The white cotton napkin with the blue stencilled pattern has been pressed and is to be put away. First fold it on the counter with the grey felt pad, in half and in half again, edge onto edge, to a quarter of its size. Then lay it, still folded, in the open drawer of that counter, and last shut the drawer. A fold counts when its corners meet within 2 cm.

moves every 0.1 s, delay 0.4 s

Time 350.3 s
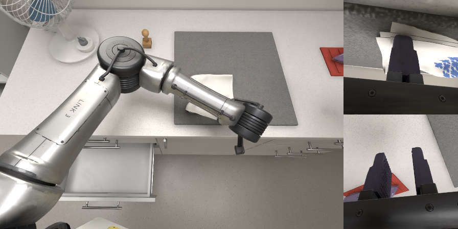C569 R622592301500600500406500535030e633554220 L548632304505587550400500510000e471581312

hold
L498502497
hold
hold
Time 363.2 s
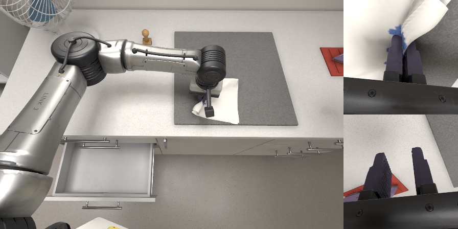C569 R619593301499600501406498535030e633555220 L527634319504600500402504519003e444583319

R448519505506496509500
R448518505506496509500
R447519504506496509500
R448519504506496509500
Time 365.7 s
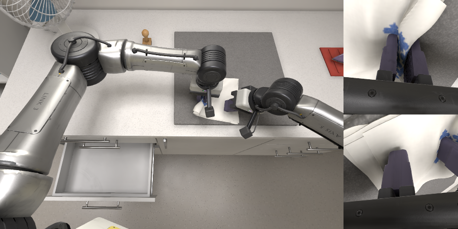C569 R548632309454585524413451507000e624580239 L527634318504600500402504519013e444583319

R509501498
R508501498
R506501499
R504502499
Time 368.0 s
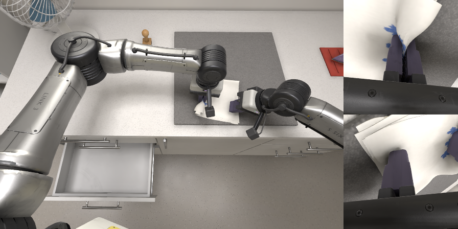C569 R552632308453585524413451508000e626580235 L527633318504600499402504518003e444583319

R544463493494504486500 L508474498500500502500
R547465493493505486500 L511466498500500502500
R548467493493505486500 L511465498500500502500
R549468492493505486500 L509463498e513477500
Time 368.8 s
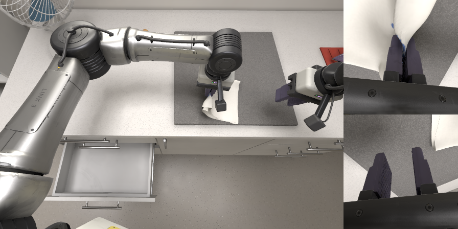C569 R585603303486598514404483523030e631560225 L532618317501600500402501519003e450574319

L505451496
L506451495
L506455495e508466494
R500500500 L504471497e505473495
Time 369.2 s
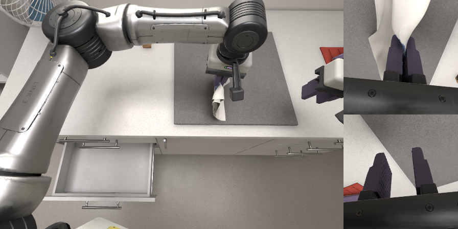C569 R593598302494599511404491526030e632557224 L534601316500600500402500519003e452566319

hold
hold
hold
hold
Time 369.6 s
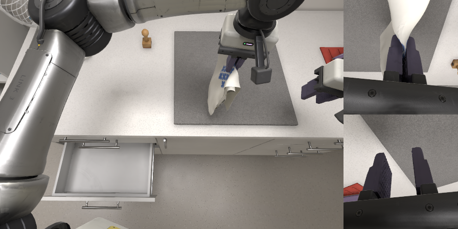C569 R593598302494599511404492526030e632556224 L536580314500600500402500519003e456551317

hold
hold
hold
hold
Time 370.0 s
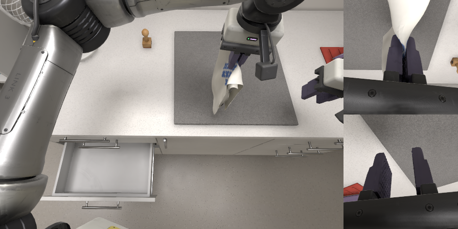C569 R593598302494599511404492526030e632556224 L536580314500600500402500519003e456551317

hold
hold
hold
hold
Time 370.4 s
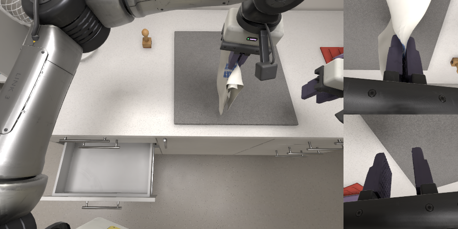C569 R593598302494599511404492526030e632556224 L536580314500600500402500519003e456551317

hold
hold
hold
hold
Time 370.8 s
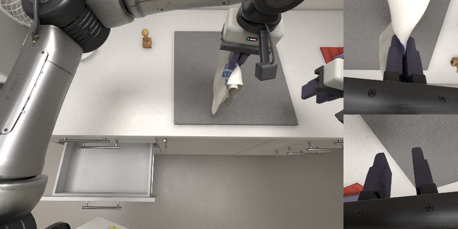C569 R593598302494599511404492526030e632556224 L536581314500600500402500519003e456551317

hold
hold
hold
hold
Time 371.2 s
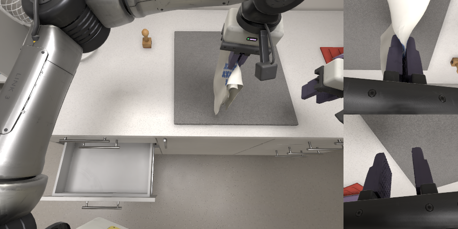C569 R593598302494599511404492526030e632556224 L536581314500600500402500519003e456551317

hold
hold
hold
hold
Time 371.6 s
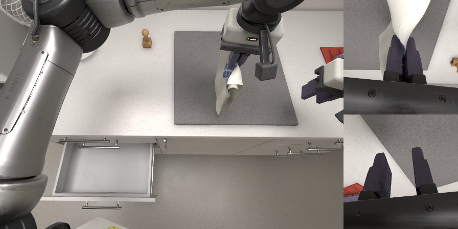C569 R593598302494599511404492526030e632556224 L536581314500600500402500519003e456551317

hold
hold
hold
hold
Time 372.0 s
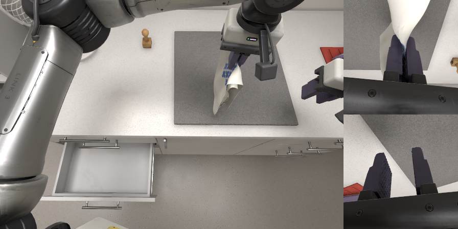C569 R593598302494599511404492526030e632556224 L536581314500600500402500519003e456551317

hold
hold
hold
B500500501
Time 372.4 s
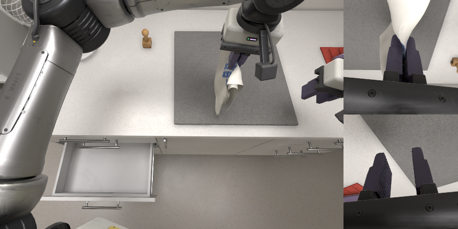C569 R593598302494599511404492526030e632556224 L536581314500600500402500519003e456551317

B497499507
B493498519
L499500499 B488496533
B483494546
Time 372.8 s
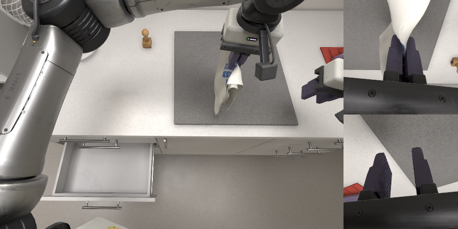C569 R593598302494599511404492526030e632556224 L536581314500600500402500519003e456551317

B478494557
B474494566
B471494573
B468496578
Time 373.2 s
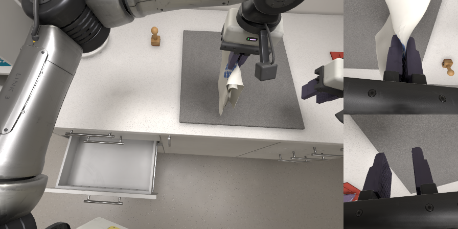C569 R593598302494599511404492526030e632556222 L536580314500600500402500519003e458551318

B468498580
B468499579
B470500575
B473502568
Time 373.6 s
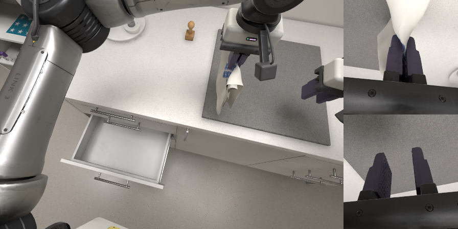C569 R593598302494599511404492526030e633556221 L536580314500600500402500519003e460551319

B477504560
B481504550
B486503538
B491502524
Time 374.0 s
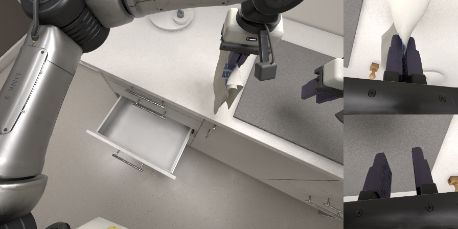C570 R592598302494599510404492526030e632556224 L536581314500600500402501519003e456551317

hold
hold
hold
hold
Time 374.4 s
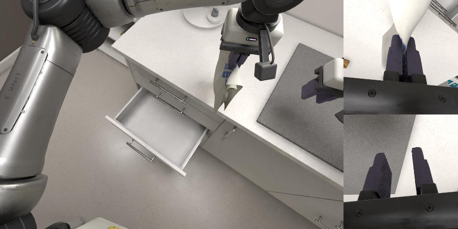C570 R592598302494599511404492526030e632556223 L536581314500600500402500519003e458551318

hold
hold
hold
hold
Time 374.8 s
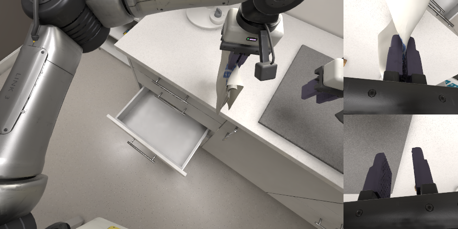C569 R593598302494599511404492526030e632556224 L536580314500600500402500519003e456551317

hold
R500505500e500505500 L500505500e500505500
R500512500e500512500 L500512500e500512500
R500519500e500519500 L500519500e500519500
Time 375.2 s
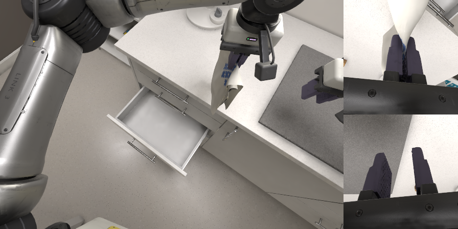C569 R593598302494599511404492526030e632556224 L536580314500600500402500519003e456551317

R500519500e500519500 L500518500e500519500
R500513500e500514500 L500513500e500514500
hold
hold
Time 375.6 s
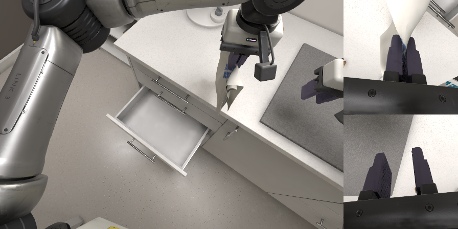C569 R593598302494599511404492526030e632557224 L536581314500600500402500519003e456551317

hold
hold
hold
hold
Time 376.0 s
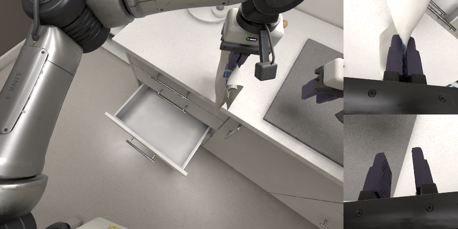C569 R593598302494599511404492526030e632557224 L536580314500600500402500519003e456551317

hold
hold
hold
hold
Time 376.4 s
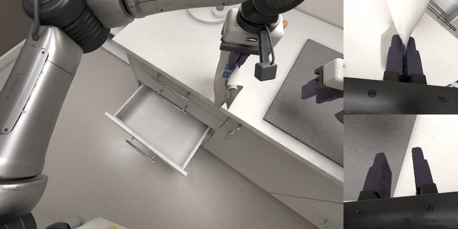C569 R593598302494599511404492526030e632557224 L536581314500600500402500519003e456551317

hold
hold
hold
hold
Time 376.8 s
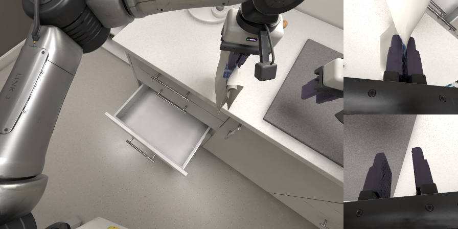C569 R593598302494599511404492526030e632557224 L536581314500600500402500519003e456551317

hold
hold
hold
hold
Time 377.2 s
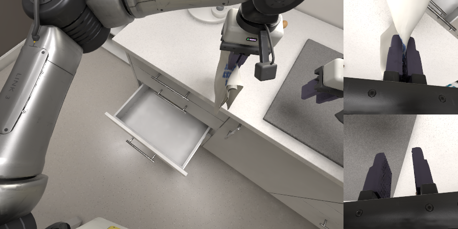C569 R593598302494599511404492526030e632557224 L536581314500600500402500519003e456551317

hold
hold
L484504487500508500500
L469508473500515500500
L461512467500519500500
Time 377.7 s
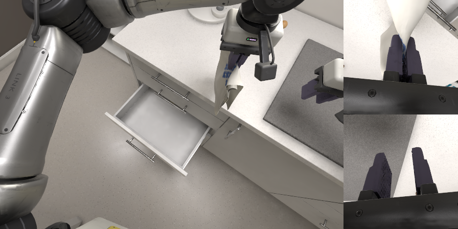C569 R593598302494599511404492526030e632557224 L536581314500600500402500519003e456551317

L463514469500519501500
L469521473499518501500
L475529478499515501500
L482541485499509501500
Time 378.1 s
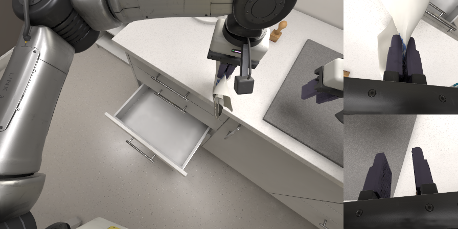C569 R593598302494599511404492526030e632557224 L528583307501600500405501532003e451552318

L489550492500504500500e489528502
Re500501500 L495556497500502500500e493530501
L498556500e494531500
L499556501500501500500e496531499
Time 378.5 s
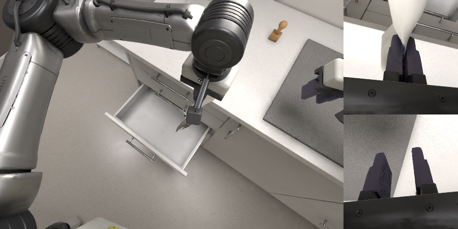C569 R593598302494599511404492526030e632557224 L516593297500600500415500553003e440559320

L500555501
L500556501500501500500
L500556501
L499556501500501500500
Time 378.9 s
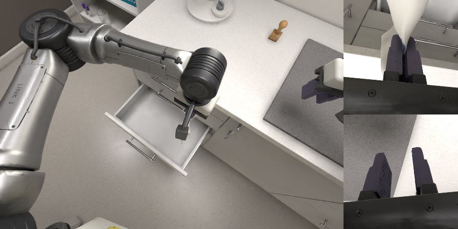C569 R593598302494599511404492526030e632557224 L514618296500600500417500555003e436574321

L499556501
L499556500500501499500
L499556500500502499500e501526492
L499556501
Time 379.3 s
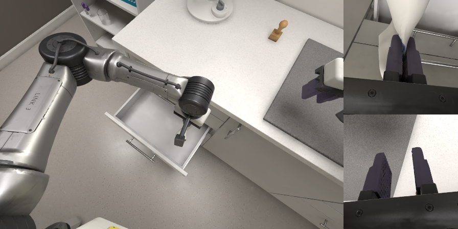C569 R593597302494599511404492526030e632557224 L514641296499600499417500556003e436587319

L500556502501501500500
L499556501
L499555500500501500500
L498556501e506526487
